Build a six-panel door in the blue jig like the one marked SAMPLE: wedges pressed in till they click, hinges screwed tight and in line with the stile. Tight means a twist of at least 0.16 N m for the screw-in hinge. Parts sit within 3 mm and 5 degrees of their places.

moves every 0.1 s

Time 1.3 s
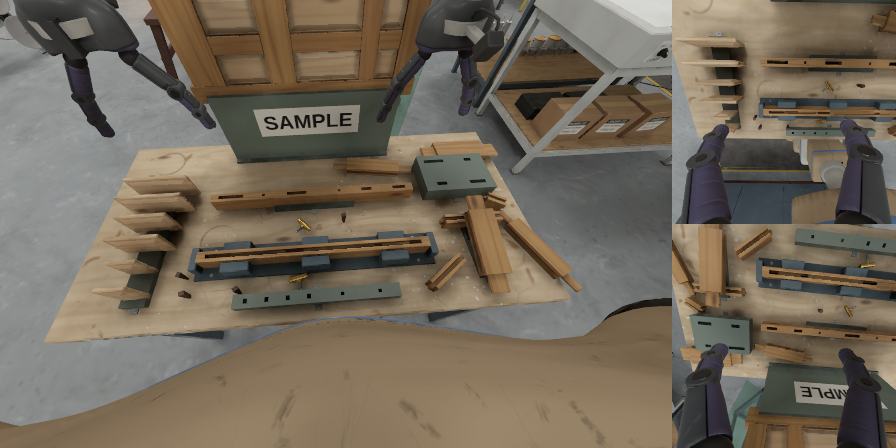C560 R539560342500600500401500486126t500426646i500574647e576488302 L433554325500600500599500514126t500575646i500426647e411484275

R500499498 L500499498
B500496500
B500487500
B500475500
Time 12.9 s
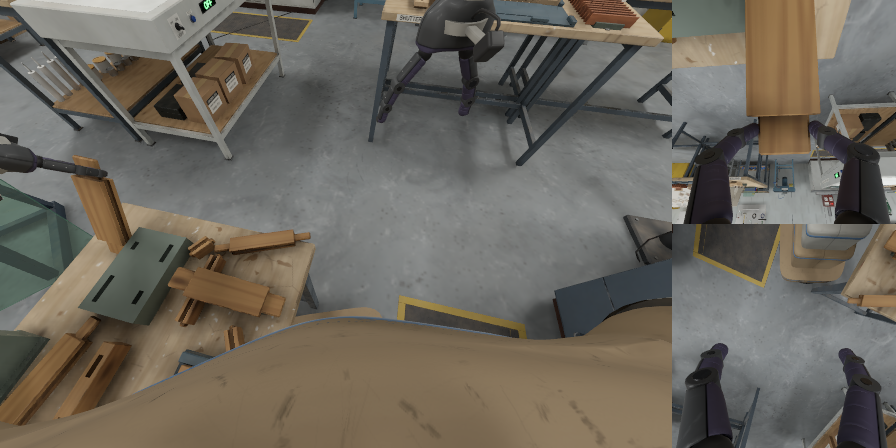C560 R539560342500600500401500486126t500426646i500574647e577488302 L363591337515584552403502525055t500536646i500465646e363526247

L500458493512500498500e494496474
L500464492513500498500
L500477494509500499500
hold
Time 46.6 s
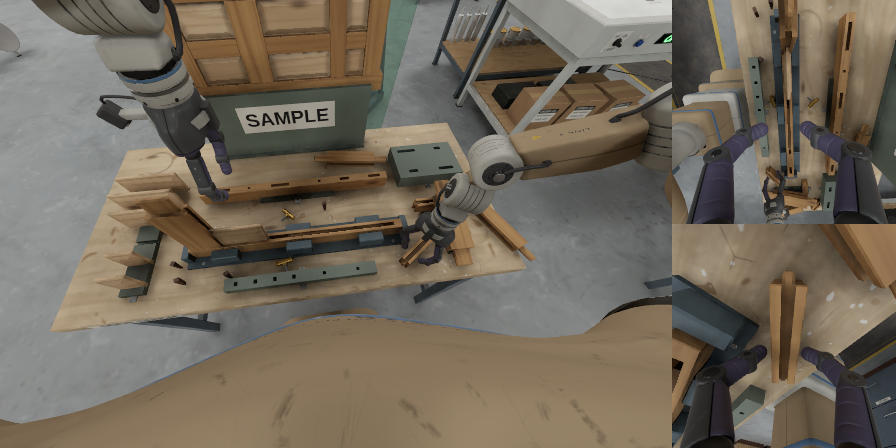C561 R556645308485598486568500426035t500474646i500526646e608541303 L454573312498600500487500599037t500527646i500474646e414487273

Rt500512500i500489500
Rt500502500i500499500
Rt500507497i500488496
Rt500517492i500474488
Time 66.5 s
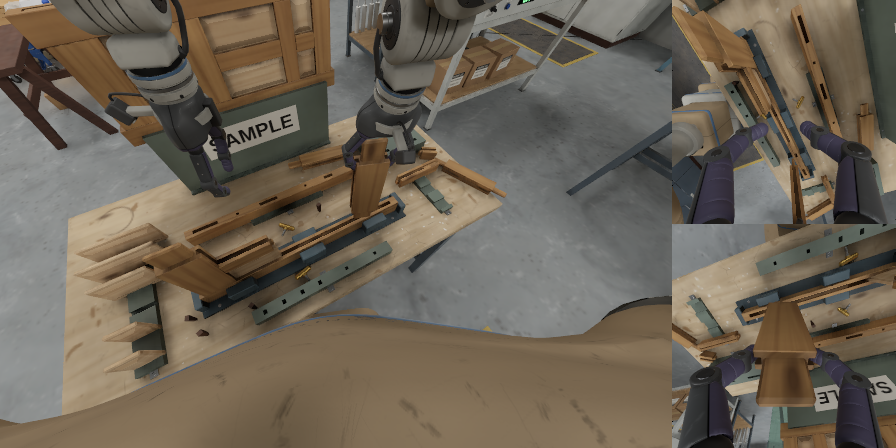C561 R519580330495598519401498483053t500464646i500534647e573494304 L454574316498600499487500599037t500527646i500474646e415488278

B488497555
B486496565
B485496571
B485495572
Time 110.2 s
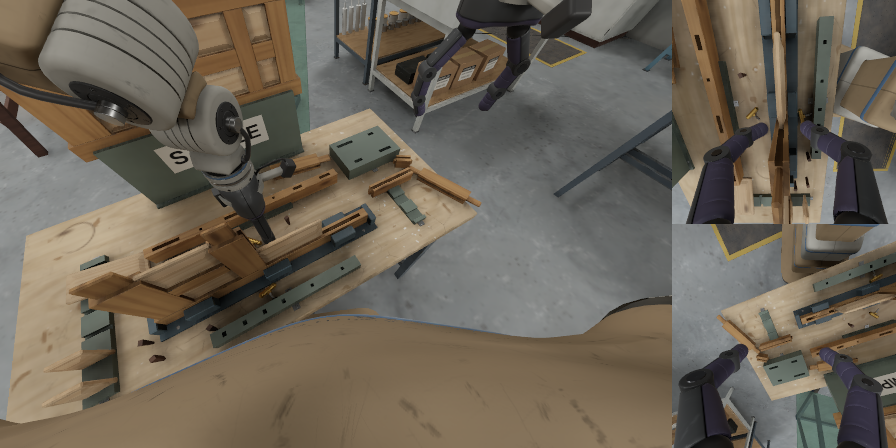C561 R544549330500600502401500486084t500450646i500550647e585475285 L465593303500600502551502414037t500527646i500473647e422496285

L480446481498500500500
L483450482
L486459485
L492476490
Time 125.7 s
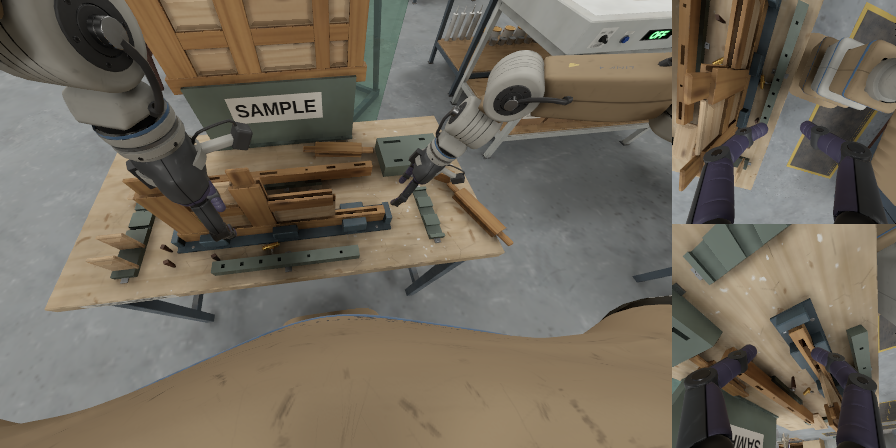C561 R547621344471595511458497409063t500460646i500540646e607533304 L458574295500600500551500414037t500527646i500473647e410483269

R559514510500518498500e517508490
R559516508500518498500e514509491
R560516508500518498500e511509492
R560516508501518499500e510511492
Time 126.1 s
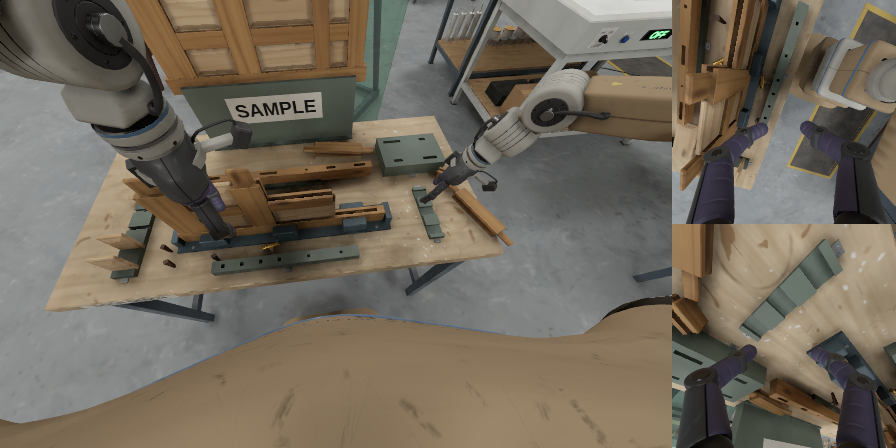C561 R571628349476596517436498423063t500460646i500540646e619535296 L458574295500600500551500414037t500527646i500473647e410483268

R560516509501518499500e506510494
R560516509501518499500
R557515509502518499500
R551513507502516500500
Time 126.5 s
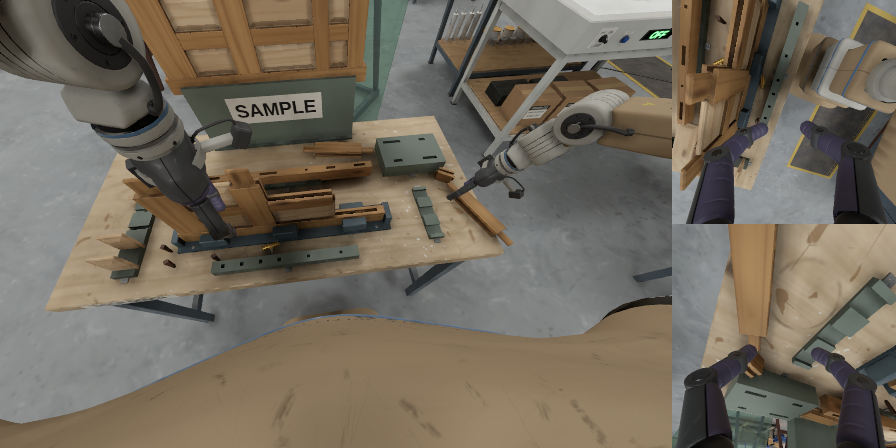C561 R596634355482595524419499442063t500460646i500540646e626538289 L458574295500600500551500414037t500527646i500473647e410483268

R542511504502513500500
R525507501501508500500
R508502499
hold
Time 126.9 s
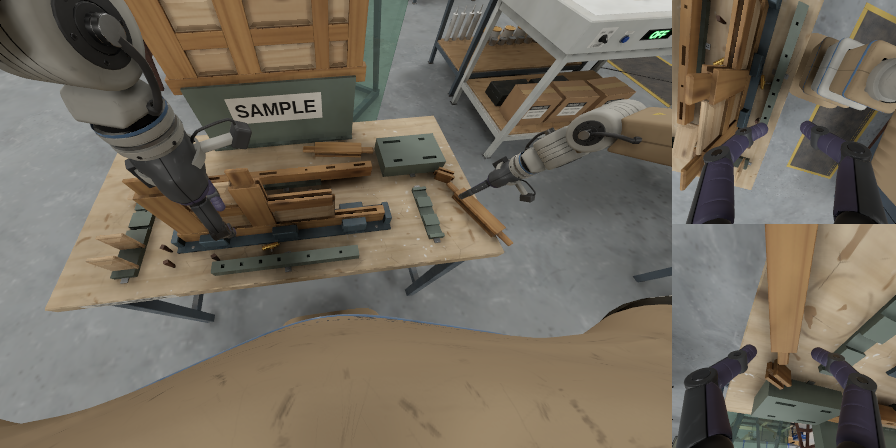C561 R605637356484595526414499450063t500460646i500540646e628540287 L458574295500600500551500414037t500527646i500473647e410483268

hold
R497509499500500499500
R496517501501500499500
R495519501
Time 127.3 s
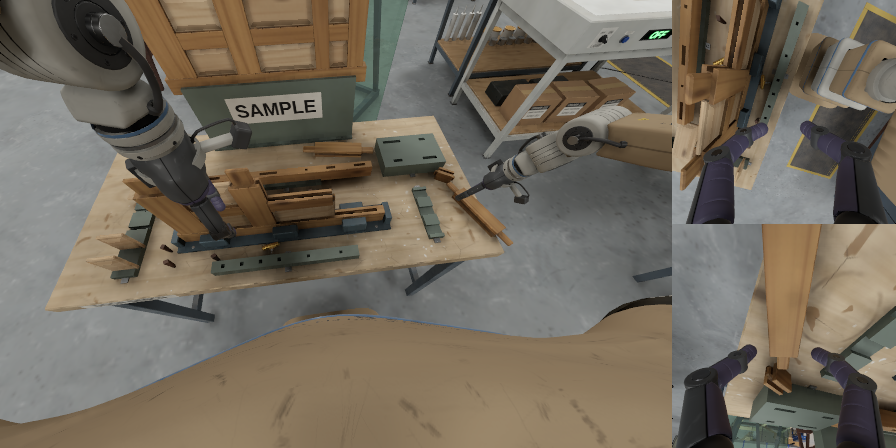C561 R604641357484595527414500450063t500460646i500540646e626542288 L458574295500600500551500414037t500527646i500473647e410483269

R496516501500500499500
R496514501500500499500
R497513500
hold
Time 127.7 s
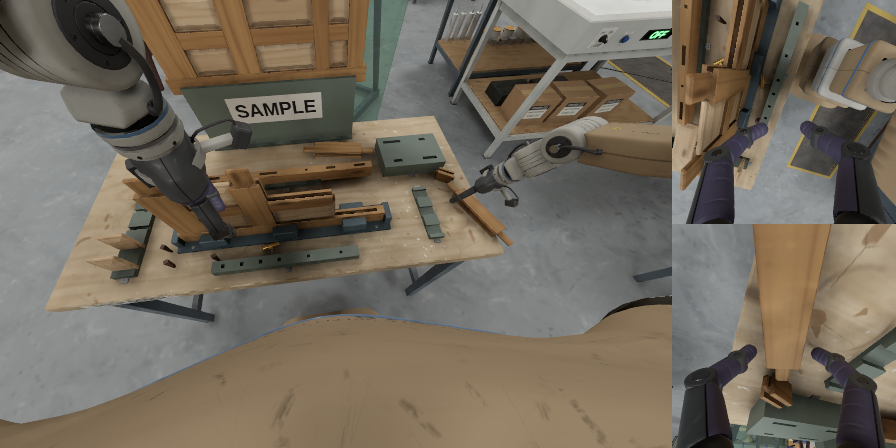C561 R603647359485595527414500450063t500460646i500540646e623546291 L458574295500600500551500414037t500527646i500473647e410483268

R499502497
hold
Rt500506500i500494500
R499500496t500512500i500488500
Rt500512500
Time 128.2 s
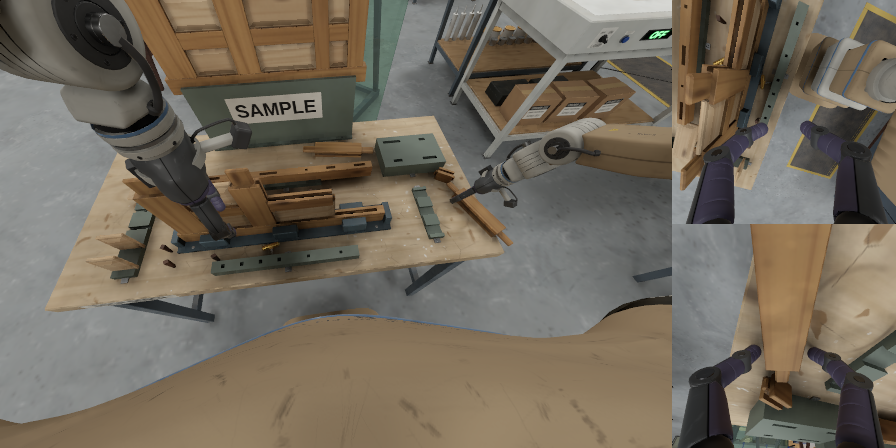C561 R603647359485595527414501450049t500468646i500533646e623546291 L458574295500600500551500414037t500527646i500473647e410483268

Rt500511500i500488500
Rt500510500i500489500
Rt500503499i500495499
Rt500506499i500491498
Rt500509497i500486496
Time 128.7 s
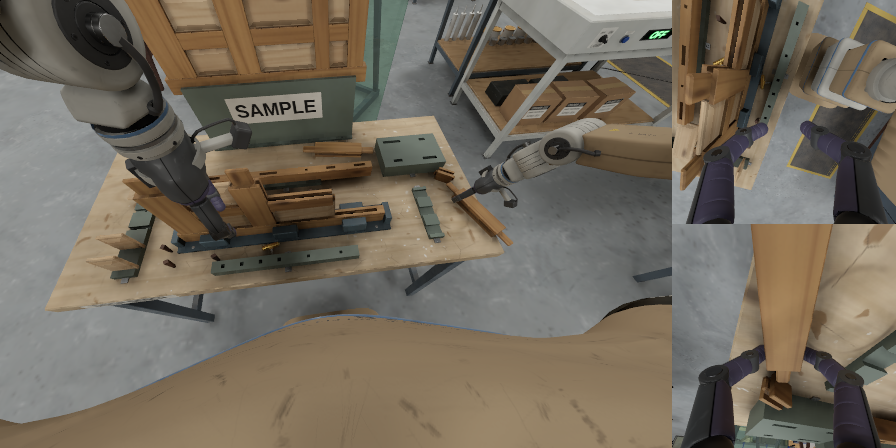C561 R603647359485595527414501450034t500475646i500525646e623546291 L458574295500600500551500414037t500527646i500473647e410483268

R499498497i500487496
R499491497t500510497i500486496
R499482497t500510497
R499475497499500499500
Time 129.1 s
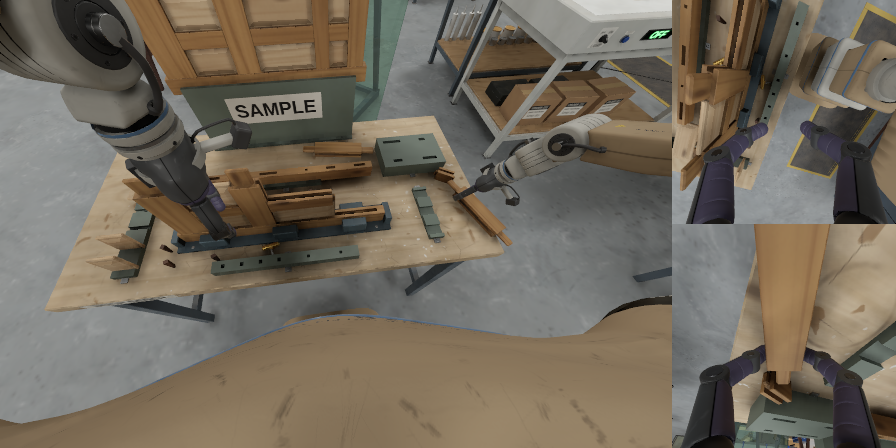C561 R603644359485595527414501450031t500476645i500524646e624544290 L458574295500600500551500414037t500527646i500473647e410483268

R499471497
R499467497498500499500e489486512
R500462496e490481513
R499458497498500499500e489482514
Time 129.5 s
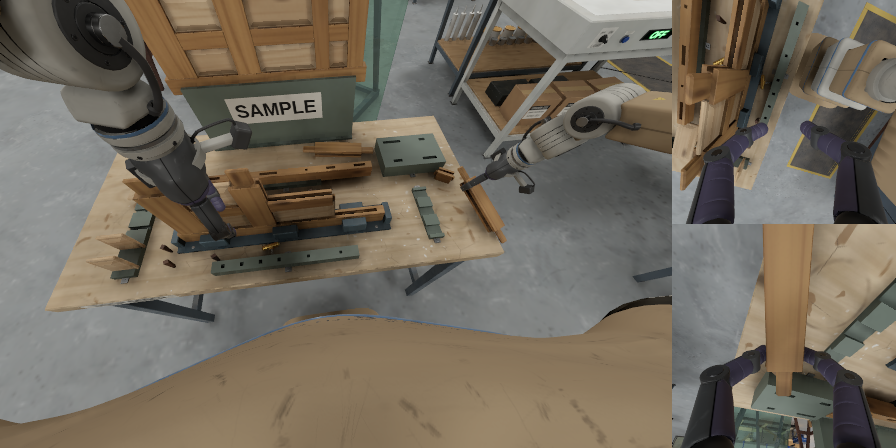C561 R603630359486596526414501450031t500477645i500524646e626537289 L458574295500600500551500414037t500527646i500473647e410483268

R499457496497500499500e487484514
R499456495497500499500e486484514
R499454495497500499500e486479515
R500455494497500498500
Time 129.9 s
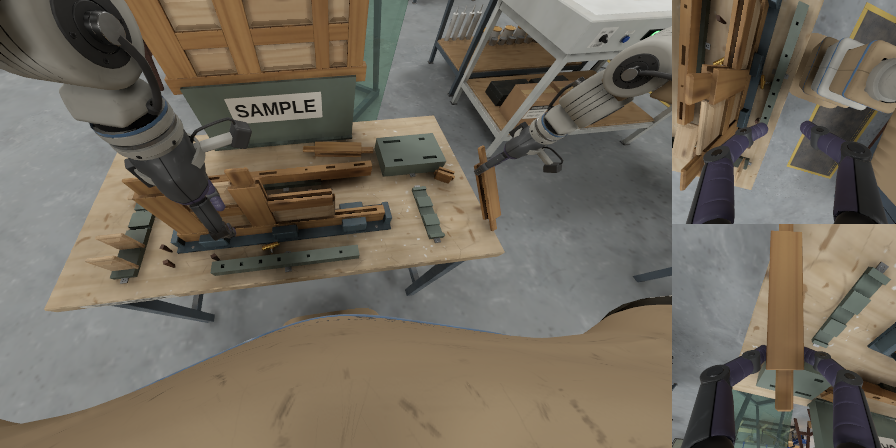C561 R603612358487596524414501450030t500477645i500524646e628529287 L458573295500600500551500414037t500527646i500473647e410483268

R500456493496500498500
R500460492496500498500
R500465492496500498500
R499478493
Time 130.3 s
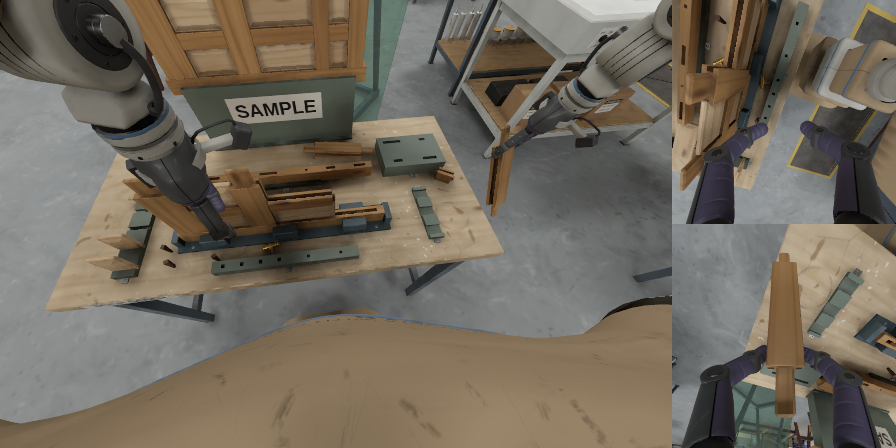C561 R604596357490597520414501450030t500477645i500523646e627521287 L458574295500600500551500414037t500527646i500473647e410483269

hold
R498499496498500500500
R499500496
hold
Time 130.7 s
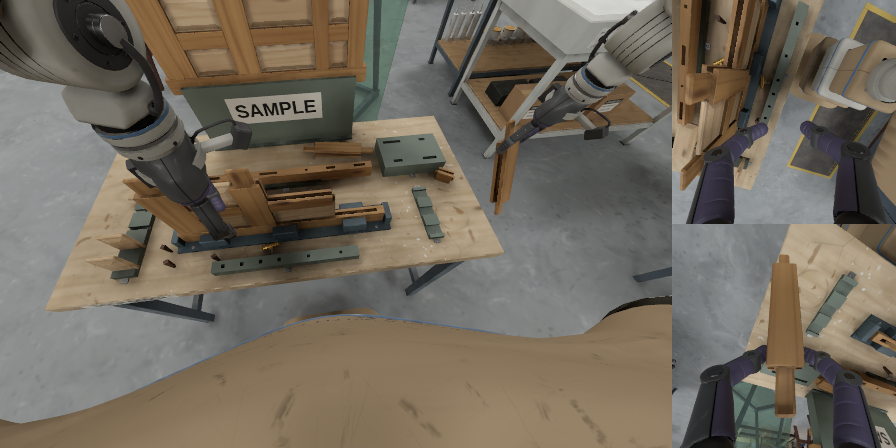C561 R604594357490598518414500450030t500477645i500523646e625520288 L458574295500600500551500414037t500527646i500473647e410483268

hold
hold
R498500495
R497500496
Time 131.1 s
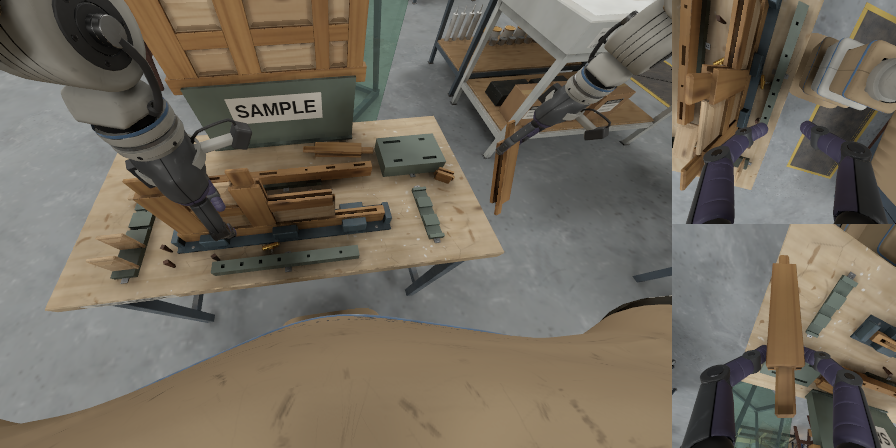C561 R604594356490598518414500450030t500477645i500523646e626520288 L458574295500600500551500414037t500527646i500473647e410483268

R497500496
hold
hold
hold
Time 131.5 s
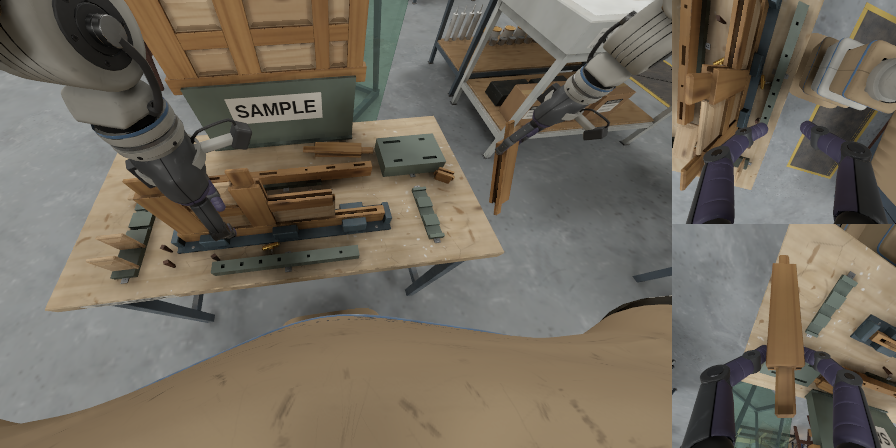C561 R603594356490598518414500450030t500477645i500523646e625520288 L458574295500600500551500414037t500527646i500473647e410483268

B499502498
B498510492
B496522484
B495535475
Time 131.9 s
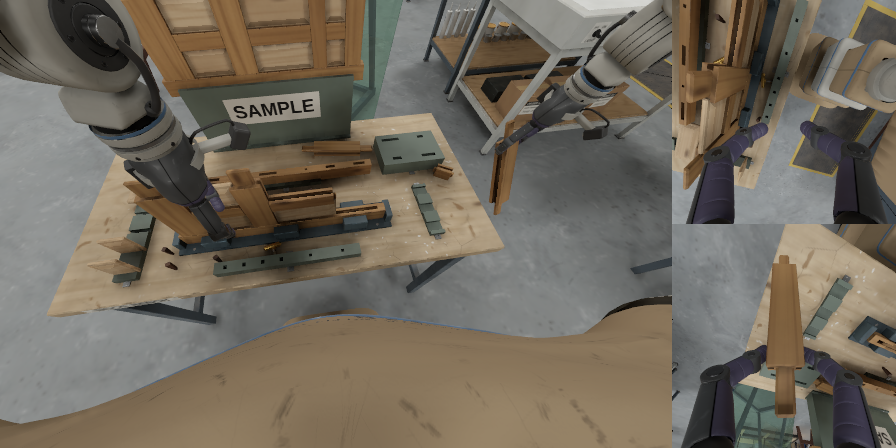C561 R603594356490598518414500450030t500477645i500523646e625520289 L457574294500600500551500414037t500527646i500473647e410483268

B493545467
B492554460
R498500495 B491561455
B491566451
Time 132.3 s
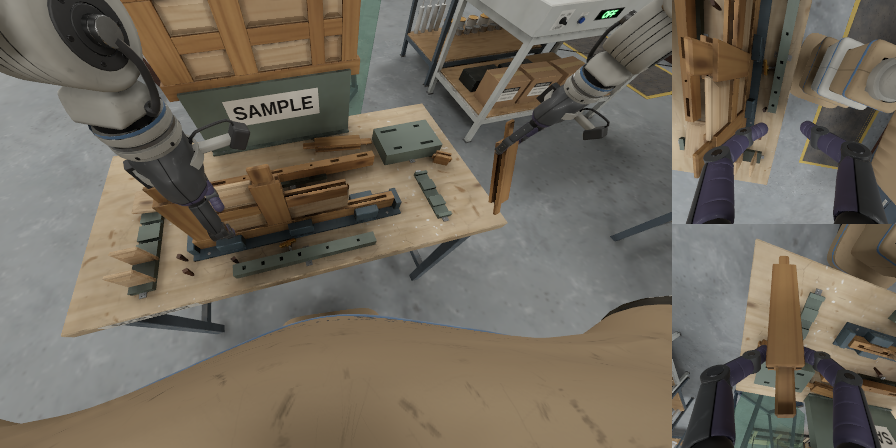C561 R603594356490598518414500450030t500477645i500523646e627520291 L458574295500600501551500414037t500527646i500473647e412483268

B491569449
B491569449
B491565452
B491563454
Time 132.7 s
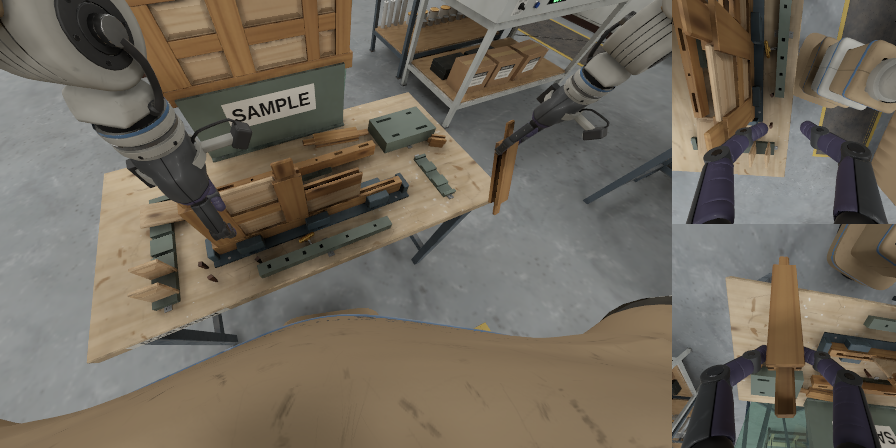C561 R603594356490598518414500450030t500477645i500523646e628520291 L458574295500600500551500414037t500527646i500473647e413483268

B492556460
B493547466
R499500497 B494535474
B496523483
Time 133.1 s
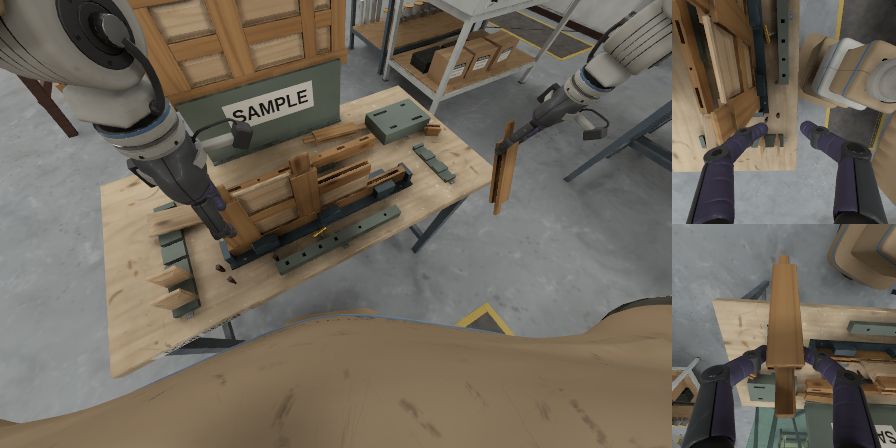C561 R604594357490598518414501450030t500477645i500523646e627520290 L459574295500600500551500414037t500527646i500473647e412483269

B498512491
hold
hold
R500500496
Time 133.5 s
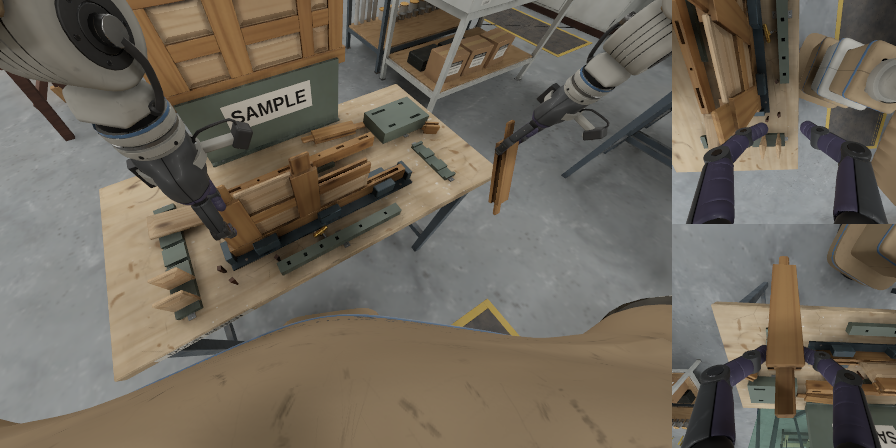C561 R603594356490598518414500450030t500477645i500523646e625520288 L458574295500600500551500414037t500527646i500473647e410483268

hold
hold
hold
hold
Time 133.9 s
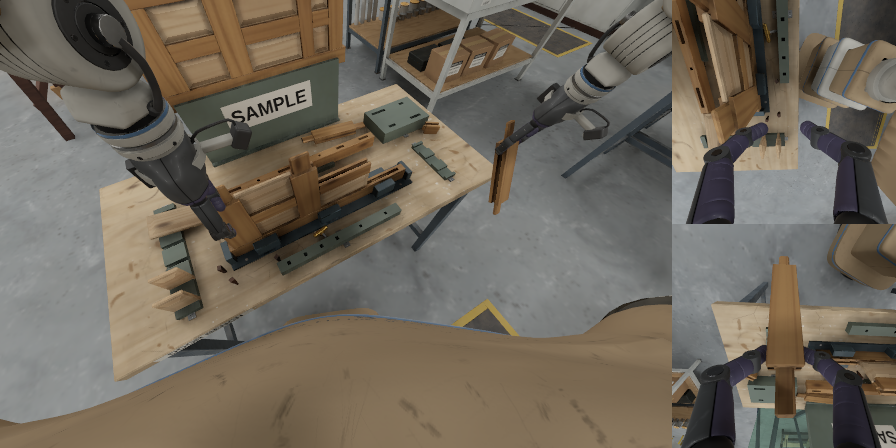C561 R603594356490598518414500450030t500477645i500523646e626520288 L458574295500600501551500414037t500527646i500473647e410483268

R484497498503500502500e485498516 L499501497
R467495501505500503500t500516495i500477492e486496514
R452493503508500505500t500525489i500465483e484499517
R444493505509500506500t500526488i500462481e483500518
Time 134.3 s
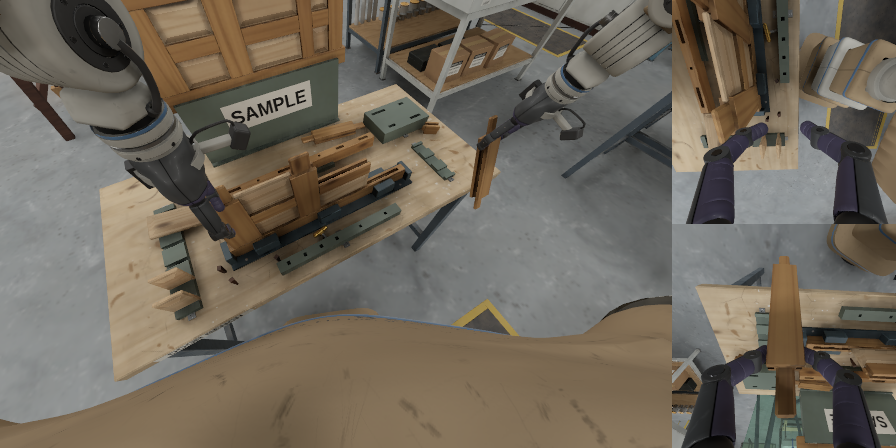C561 R589592359485595526414501450028t500479645i500523646e625519288 L458574295500600500551500414037t500527646i500473647e410483268

R438493505510500508500t500526488i500462480
R438491506511500508500
R437491506511500508500
R438492506511500508500
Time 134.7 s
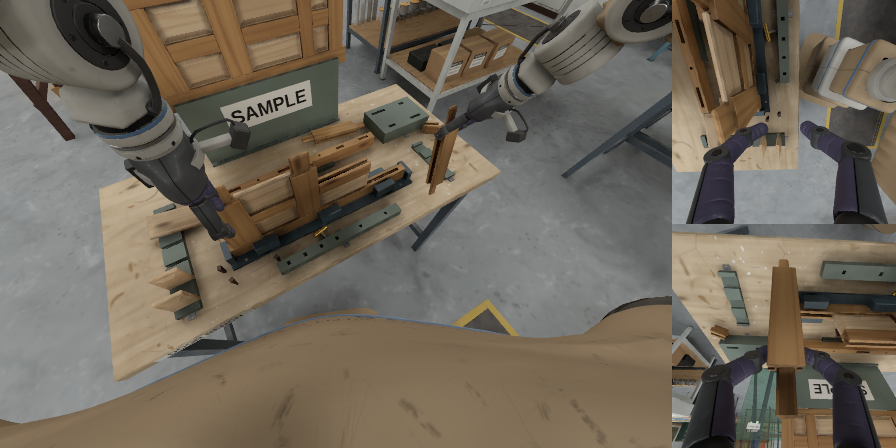C561 R564588363476588540413499450027t500479645i500523646e621520292 L458574295500600500551500414037t500527646i500473647e410483268

R438492506511500508500
R438492506511500508500
R446493504510500507500
R456494503508500506500
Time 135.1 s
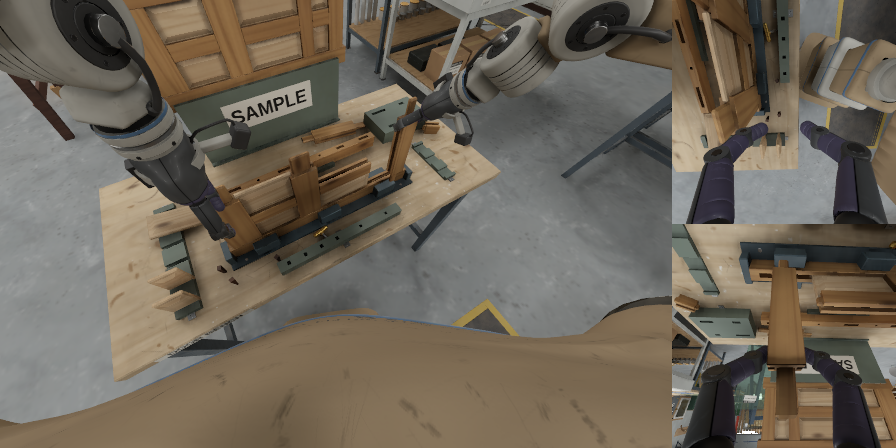C561 R541586366468579552413498450027t500479645i500523646e613521300 L458574295500600500551500414037t500527646i500473647e410483268

R466495502506500505500
R475496500505500503500
R486498498
R494499498501500501500
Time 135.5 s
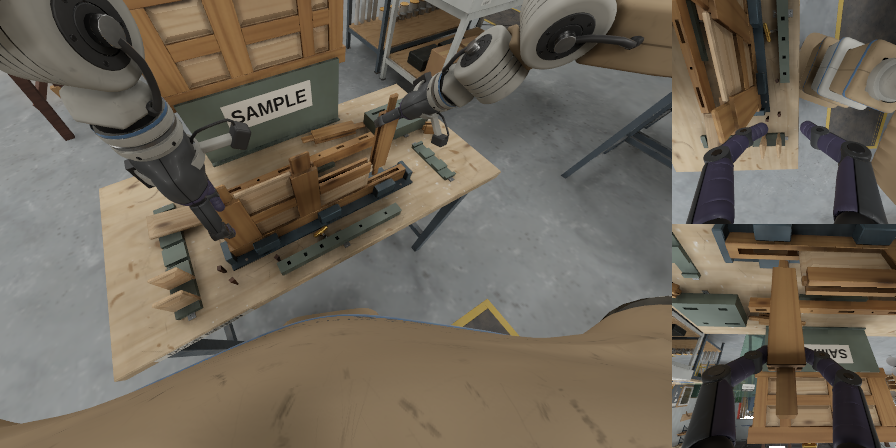C561 R532584367465575556414497450027t500479645i500523646e608522303 L458574295500600500551500414037t500527646i500473647e410483268

hold
hold
hold
hold
R497503494498500499500
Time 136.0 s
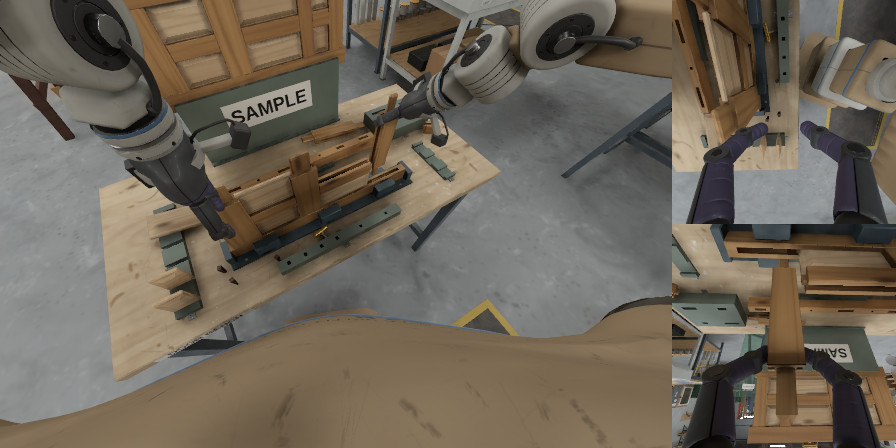C561 R532584367464575556414497450027t500479645i500523646e608522303 L458574295500600500551500414037t500527646i500473647e410483268

R495507492496500498500
R494507492
R494504494
R494503494
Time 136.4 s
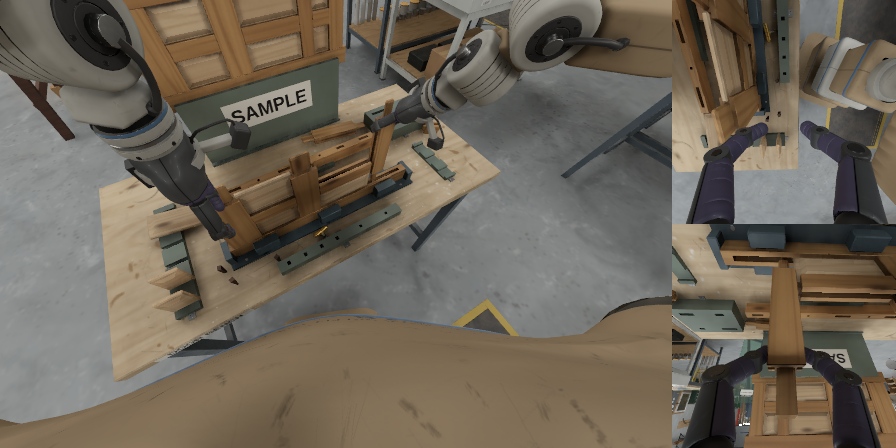C561 R530587366466577554414497450027t500479645i500523646e605522305 L458574295500600500551500414037t500527646i500473647e410483268

R494503494
hold
hold
hold
R499501497499500500500
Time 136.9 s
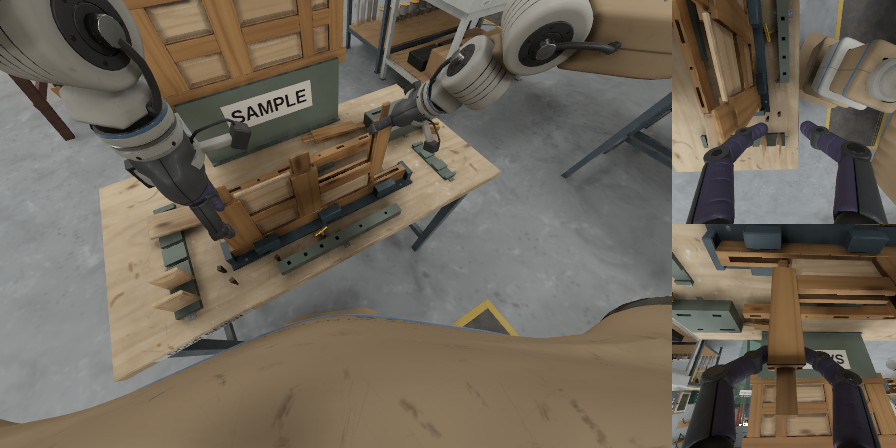C561 R529588365466577554414497450027t500479645i500523646e604523305 L458574295500600500551500414037t500527646i500473647e410483268

R499502498
R498504498499501501500
R499505497
R499505497
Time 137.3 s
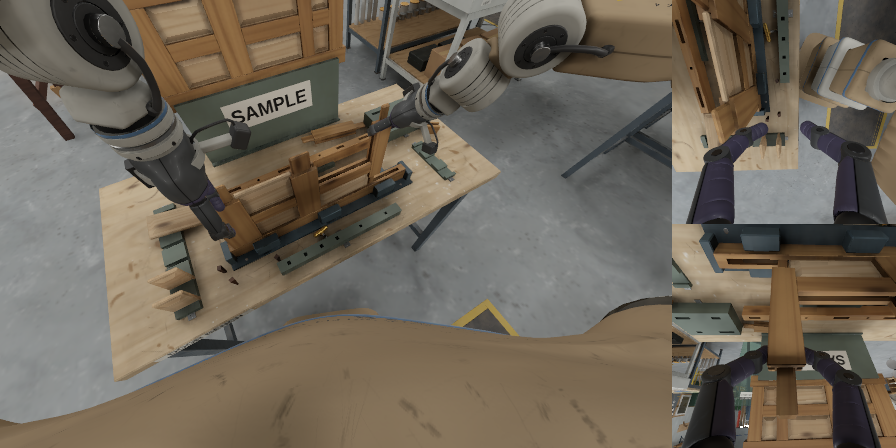C561 R529589365466577553413495451027t500479645i500523646e604524305 L458574295500600500551500414037t500527646i500473647e410483268

R499506497
R499506497
R499506497
R499506497e491505505
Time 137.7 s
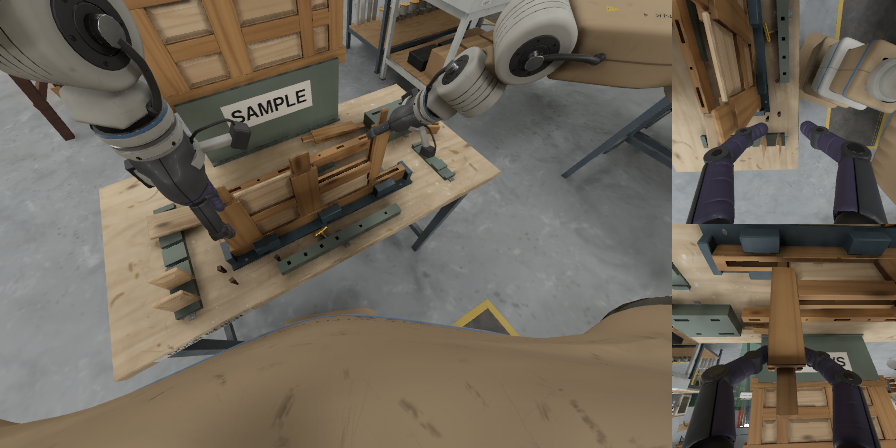C561 R529592365466577553413495451027t500479644i500523646e604525306 L458574295500600500551500414037t500527646i500473647e410483268

R499506497
R499505497
R500506496
R499506497
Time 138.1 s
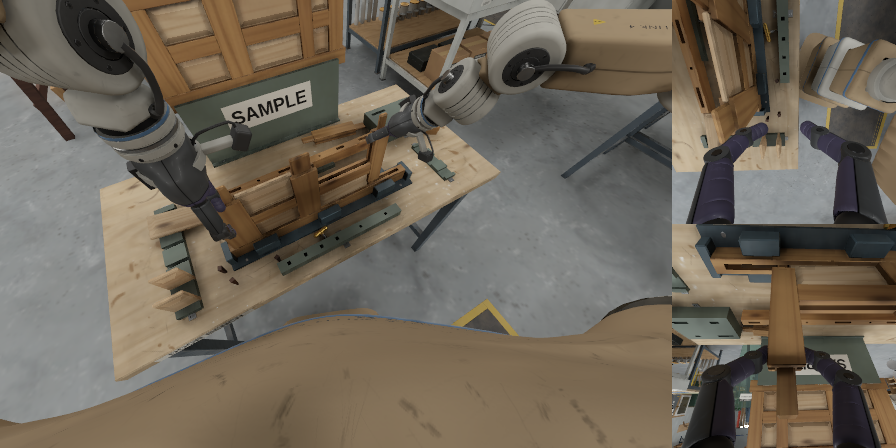C561 R529595365466577553413495450027t500479644i500523646e604526306 L458574295500600500551500414037t500527646i500473647e410483269

R499506497
R499506497
R500506497
R500506497
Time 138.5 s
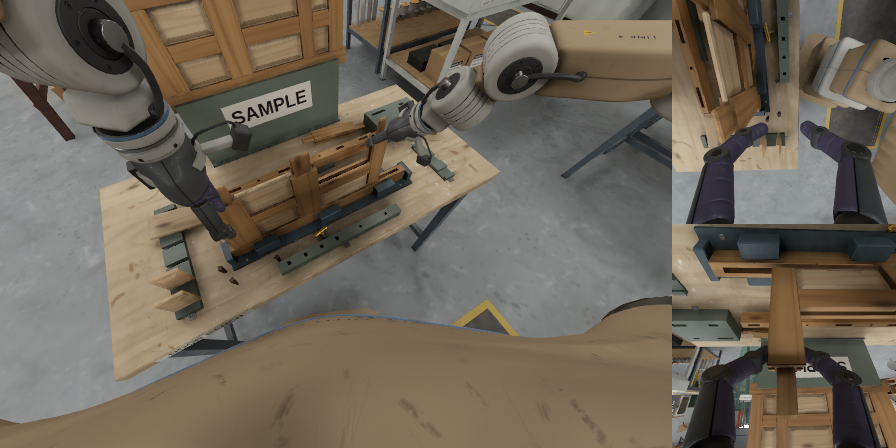C561 R529598365466577553413495450027t500480644i500523646e604528306 L458574295500600500551500414037t500527646i500473647e410483269

R499505497
R499505497
R499505497
R500505497
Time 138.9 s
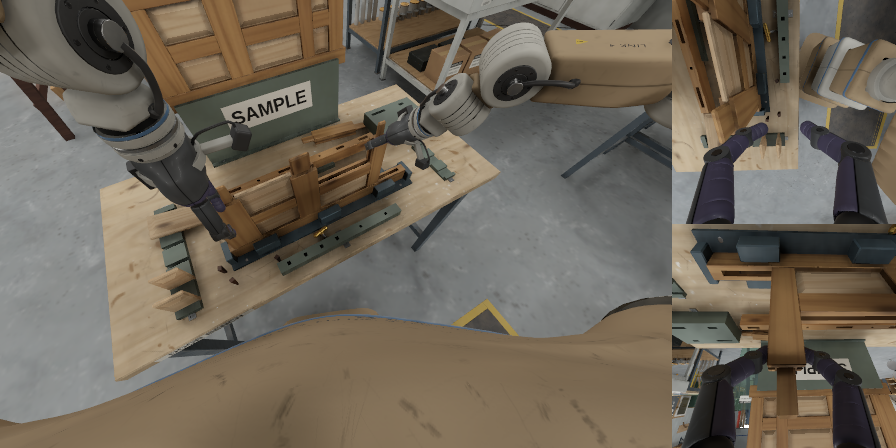C561 R529600365466577553413495450026t500480644i500523646e604530306 L458574295500600500551500414037t500527646i500473647e410483269

R499503497
hold
hold
R499500497t500521492i500466484
Rt500509497i500485495
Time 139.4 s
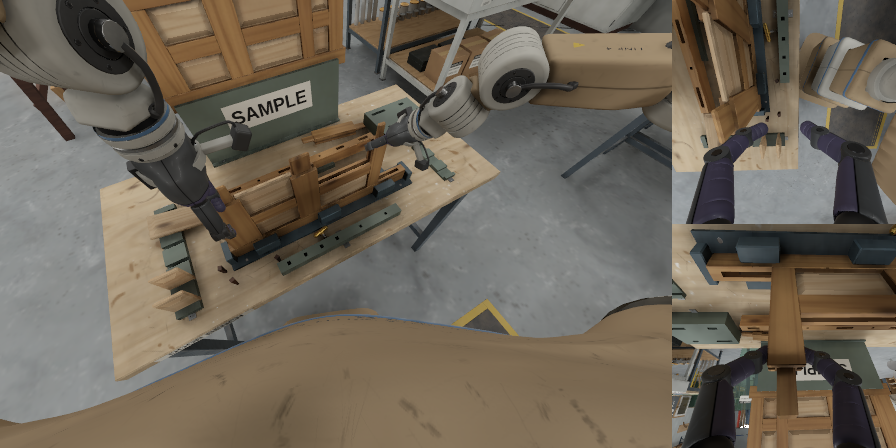C561 R529600365465577553413495451027t500479645i500523646e604530306 L458574295500600500551500414037t500527646i500473647e410483269

Rt500499500i500501500
R500499497t500497500i500503500
R501497495t500496500i500505500
R502493492t500487500i500512500
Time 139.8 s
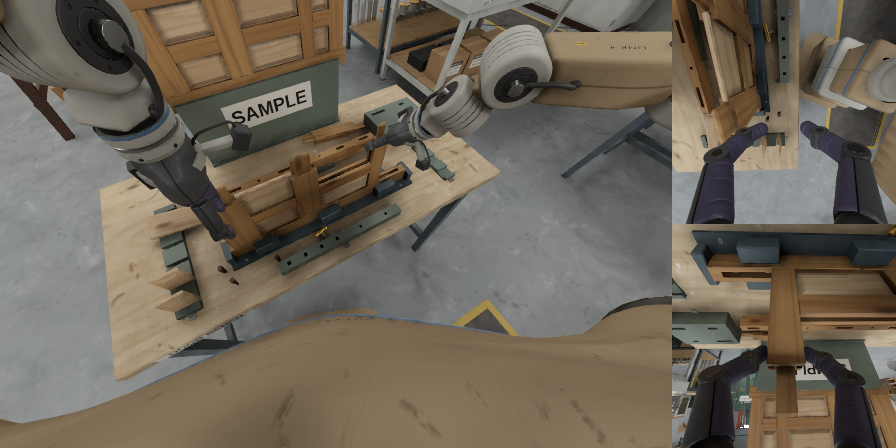C561 R529600364465577553413495451036t500475645i500527646e604530306 L458574295500600500551500414037t500527646i500473647e410483269

R506484486t500485501i500513500
R510477482t500489501
R508483485t500496501i500504501
hold
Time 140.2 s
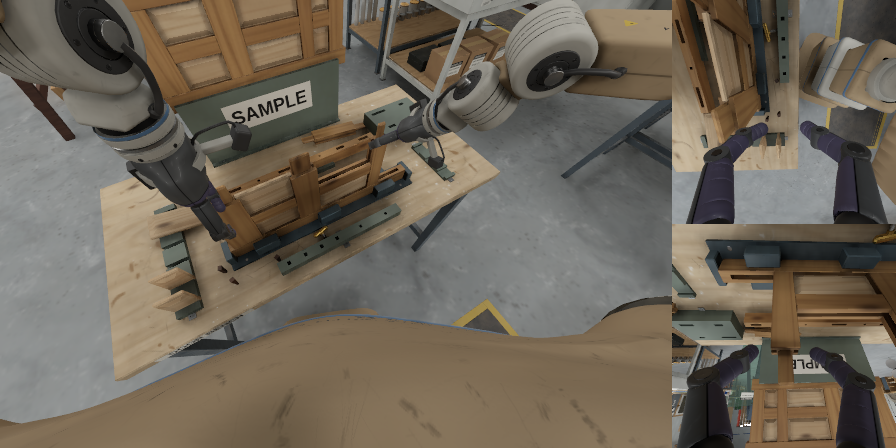C561 R532593360465577553413495451059t500462646i500538647e608526304 L458574295500600501551500414037t500527646i500473647e410483269

R499499497t500501500i500498500
hold
R500500494498500498500 L499501499500498500500t500506500i500494500
R506500475490499493500 L493501509500485499500t500518500i500482500
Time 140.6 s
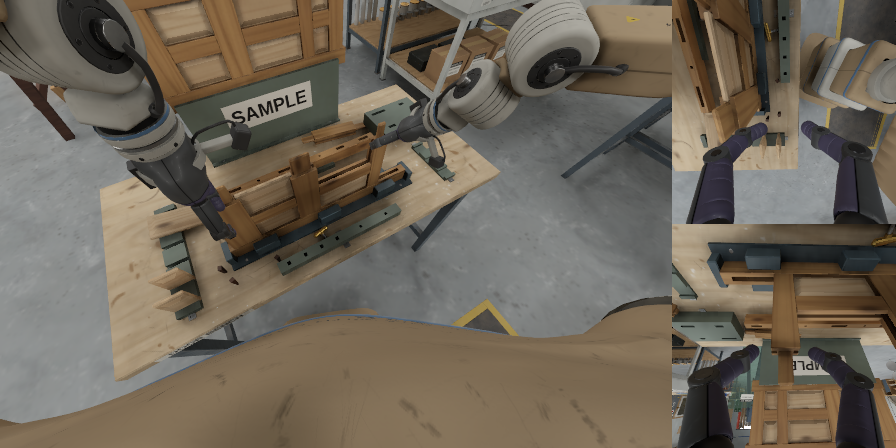C561 R533593358467579551413496450057t500463646i500536646e608525304 L457574296500600500553500415042t500530646i500471647e410483269

R512500455481500488500e479478507 L486502521500471499500t500529500i500471500
R516500443476501484500 L481504528500463499500t500528500i500470500
R518500440473501482500e470471507 L479506531500460499500
R517502445474500483500e468470505 L479508530501459499500t500509500i500490499
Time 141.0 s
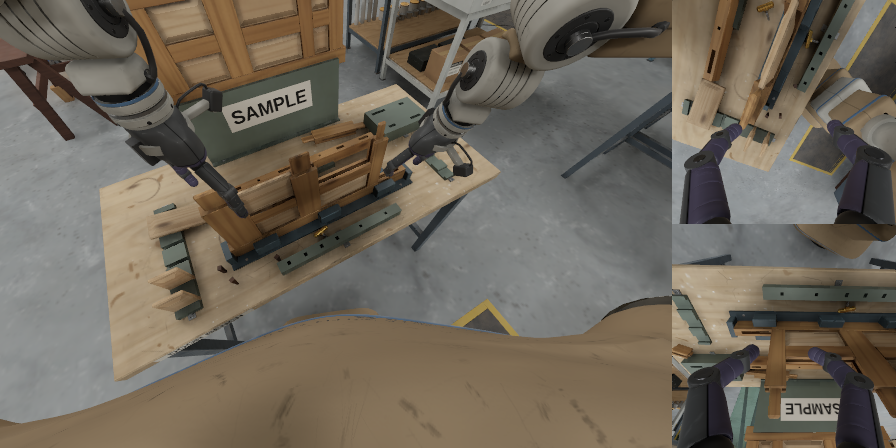C561 R540593337486596523412498452057t500463646i500536646e602514304 L450576308502600500588499453103t500560646i500440647e407487271

R515503452476500485500e467471503 L478510529501458499500t500503500
R509502469485500490500e474484504 L475513526500459499500
R503500487e483496505 L472516523500460499500
L469521519500459499500
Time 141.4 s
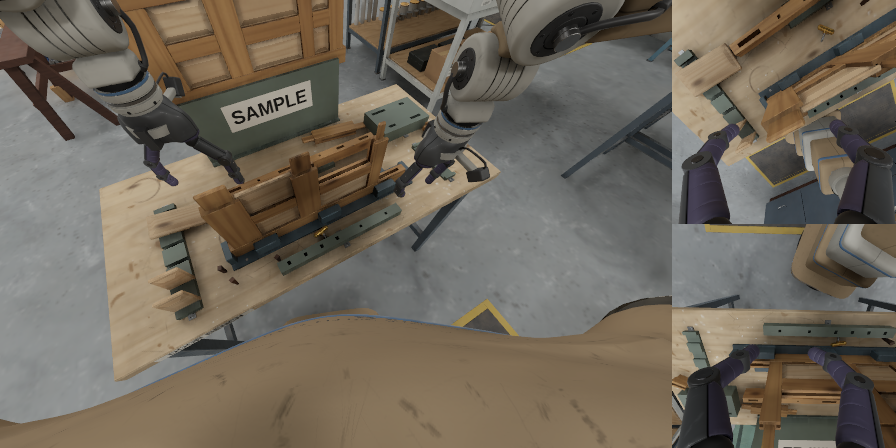C561 R544594327497600507412500452057t500463646i500536646e596505303 L439581320503600501599497510107t500562646i500439647e403494274

L466526515500459499500
L463531510499459498500
L459535507499459498500
L457537504499460499500
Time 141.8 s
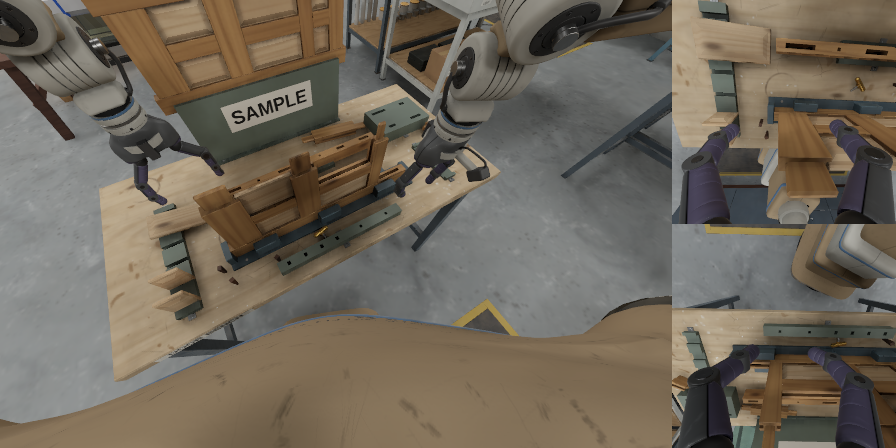C561 R544594327497600506412500452057t500463646i500536646e596505303 L423594325505600501577496564107t500562646i500439647e394505275

L457538503499460499500
L456539502499459499500
L456539502498460499500
L457539502498460499500
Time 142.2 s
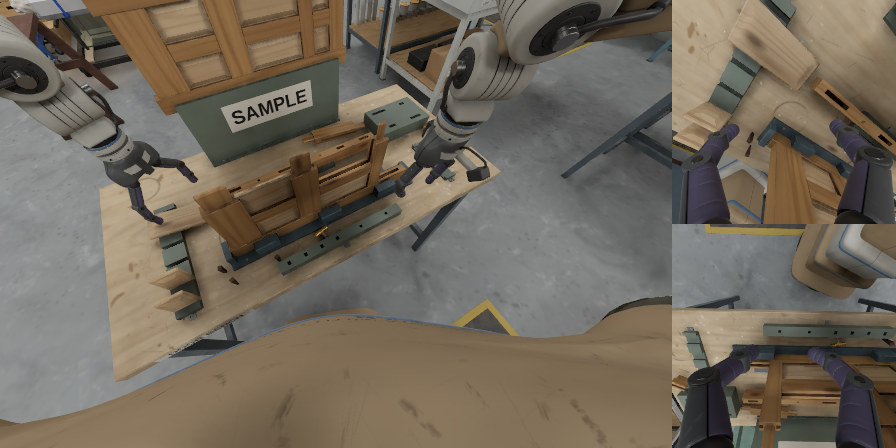C561 R544594327497600506412500452057t500463646i500536646e596505303 L405610328506600501529497596107t500562646i500439647e386517274

L457539502498460499500
L457539502498460499500
L457539501498460499500
L464536499498464499500
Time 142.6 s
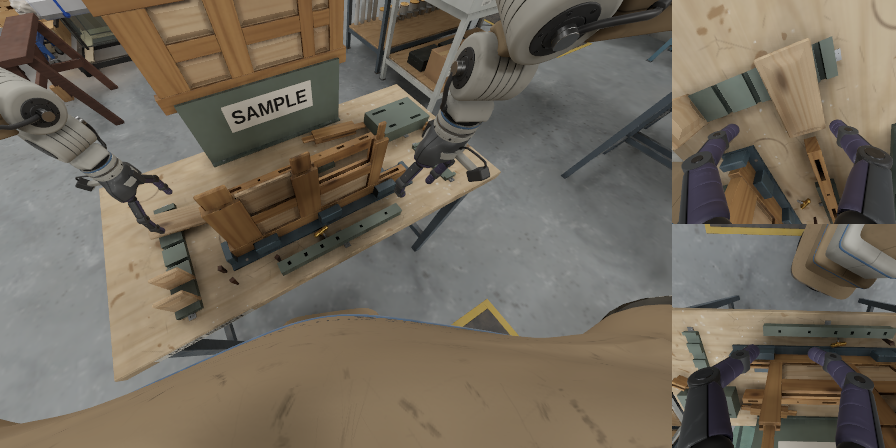C561 R544594327497600506412500452057t500463646i500536646e596505303 L386626330508600501472502596107t500562646i500439647e384530274

L471531497498469499500
L484518495499481499500
L497505494501493500500
R501500496
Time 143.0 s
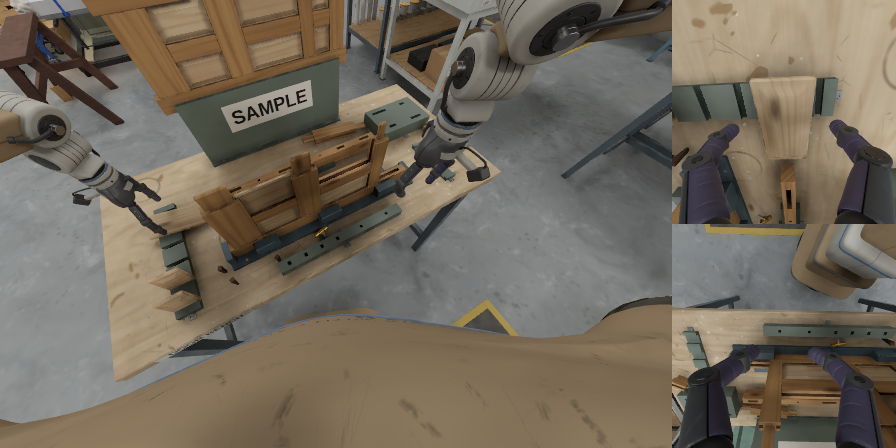C561 R544594327497600506412500452057t500463646i500536646e596505303 L379632331509600502451503587107t500562646i500439647e386538276

hold
L506503490
L509512491500500501500
L510520491501500501500
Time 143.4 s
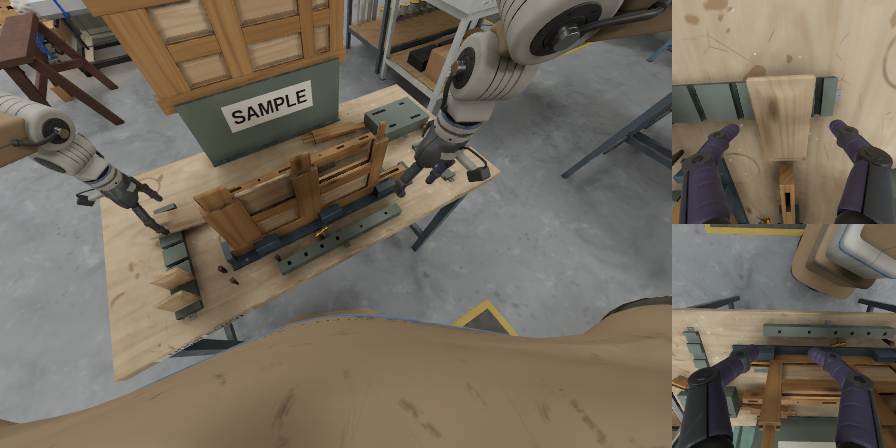C561 R544594327497600506412500452057t500463646i500536646e596505303 L380635332507600503451501587107t500562646i500439647e386539276

L509521490501500501500
L506518490
L506515491
L506513490
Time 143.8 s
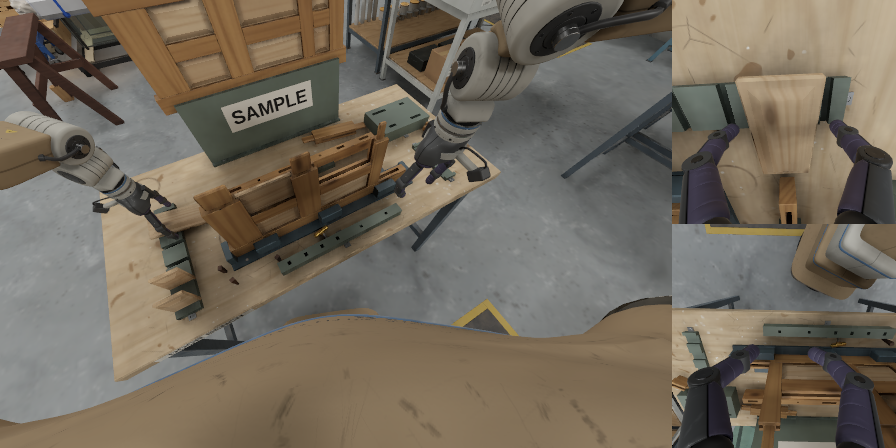C561 R544593326497600506412500452057t500463646i500536646e596505303 L381642332507600504451500587107t500562646i500439647e388544277

L505507490
hold
hold
Lt500492500i500506500
